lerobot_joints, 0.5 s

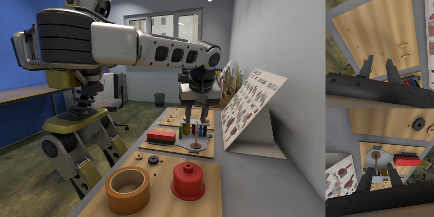R joints 91 30 -96 81 -70 75 -63, 489 -78 129, -12 32 -94, -94 -35 0, 38. L joints 84 65 -86 112 -93 90 -76, 404 291 121, 0 0 -100, 85 -53 0, 33. Torso joints 380. Base. Camera 542 -583 323, -29 91 -30, 95 30 -2
{"right_j1.pos": 91.5, "right_j2.pos": 30.3, "right_j3.pos": -96.2, "right_j4.pos": 81.3, "right_j5.pos": -69.9, "right_j6.pos": 74.9, "right_j7.pos": -63.0, "right_grip.pos": 34, "left_j1.pos": 83.9, "left_j2.pos": 65.3, "left_j3.pos": -85.7, "left_j4.pos": 111.9, "left_j5.pos": -92.9, "left_j6.pos": 90.1, "left_j7.pos": -75.8, "left_grip.pos": 30, "t1.pos": 379.9, "forward.pos": 0.0, "left.pos": 0.0, "turn_left.pos": 0.0}

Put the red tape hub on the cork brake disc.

{"right_j1.pos": 95.6, "right_j2.pos": 42.2, "right_j3.pos": -104.9, "right_j4.pos": 88.7, "right_j5.pos": -82.2, "right_j6.pos": 77.2, "right_j7.pos": -65.6, "right_grip.pos": 34, "left_j1.pos": 84.0, "left_j2.pos": 65.3, "left_j3.pos": -85.7, "left_j4.pos": 111.9, "left_j5.pos": -92.9, "left_j6.pos": 90.2, "left_j7.pos": -75.8, "left_grip.pos": 30, "t1.pos": 378.9, "forward.pos": 0.0, "left.pos": 0.0, "turn_left.pos": 0.0}
